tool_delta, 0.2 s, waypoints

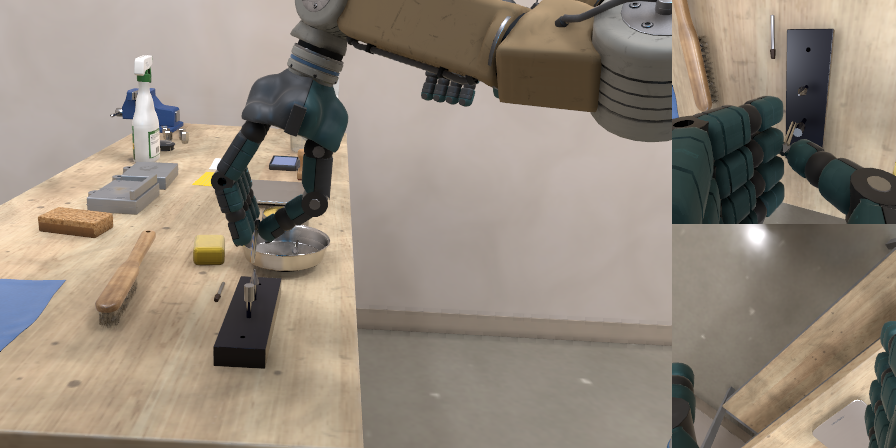R 278 112 1197, 0 100 0, -71 0 -70, 156, tips 0 -96 181, 43 93 184, 14 93 184, -14 93 184, -43 93 184. L -80 234 695, -31 95 -1, 95 31 1, 2, tips 0 17 179, 43 -11 183, 14 -11 183, -14 -11 183, -43 -11 183. Camera 388, 2 32 95, 100 -6 0

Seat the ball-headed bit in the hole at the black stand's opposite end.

R499500500500500500500 L458507510507500485498t500489495i500505498m500505498r500505498l500505498
